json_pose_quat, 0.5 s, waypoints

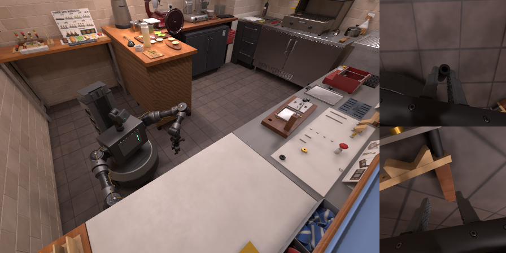R 651 -222 106, 35 13 -93, -35 94 0, 46. L 419 260 288, 0 0 -100, 82 -57 0, 17. Base. Camera 1041 -439 1580, -39 59 -71, 83 56 0
{"right": {"position": [0.651, -0.222, 0.106], "rotation": [0.189, -0.174, 0.966, 0.034], "gripper": 0.046}, "left": {"position": [0.419, 0.260, 0.288], "rotation": [0.001, 0.887, 0.461, -0.001], "gripper": 0.017}, "base": [0.000, 0.000, 0.000]}

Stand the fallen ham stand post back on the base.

{"right": {"position": [0.644, -0.213, 0.021], "rotation": [0.188, -0.184, 0.964, 0.036]}, "left": {"gripper": 0.000}, "base": [0.000, 0.000, 0.001]}
